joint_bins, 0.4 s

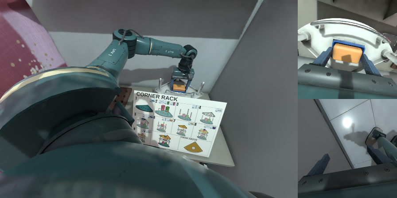R joints -12 24 -46 28 -119 7 -44, 32 -377 443, 1 -3 -100, -53 85 -3, 110. L joints 97 49 -110 78 -83 78 70, 537 335 988, 0 1 -100, -68 74 1, 83. Torso joints 461. Base. Head 52 46. Camera 78 62 1390, 43 55 -72, 78 -62 0

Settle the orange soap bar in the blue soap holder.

127 128 130 129 124 129 130 255 127 128 128 128 127 127 128 193 128 128 128 128 128 128
